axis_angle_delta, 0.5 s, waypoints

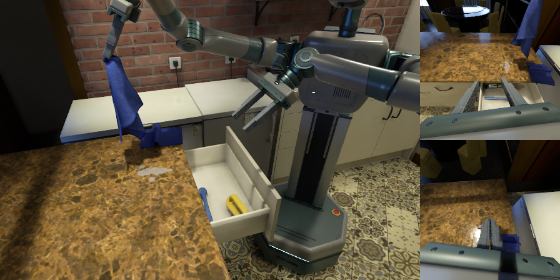R 693 -629 659, 29 -41 -87, -85 -52 -4, 4. L 588 -218 472, 54 -55 -64, -63 -76 13, 65. Camera 1246 28 859, -73 -40 -55, -47 88 -1

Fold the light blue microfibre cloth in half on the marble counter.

right position: 2.5 12.0 1.5; rotation: -0.01 0.16 0.99 8.3; gripper: 0.0
left position: 1.6 -3.5 0.2; rotation: -0.38 -0.75 -0.55 16.3; gripper: 5.6
